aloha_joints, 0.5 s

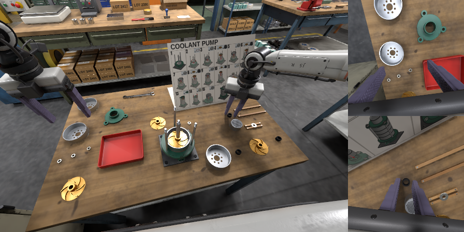R joints 97 49 -113 83 -83 73 -120, 520 -325 27, 0 0 -100, -46 -89 0, 30. L joints 105 56 -102 95 -82 89 -136, 483 315 140, 0 -1 -100, 9 -100 1, 106. Torso joints 331. Base. Head -7 50. Camera 146 -9 495, 63 -8 -77, -12 -99 0
[1.828, 0.978, -1.782, 1.661, -1.425, 1.553, -2.382, 0.83, 1.689, 0.849, -1.977, 1.449, -1.448, 1.271, -2.102, 0.23, 0.331, 0.000, 0.000, 0.000, -0.122, 0.879]

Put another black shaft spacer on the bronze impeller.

[1.686, 1.021, -1.830, 1.546, -1.506, 1.401, -2.536, 0.83, 1.673, 0.851, -1.982, 1.455, -1.464, 1.245, -2.093, 0.14, 0.330, 0.000, 0.000, 0.000, -0.122, 0.879]
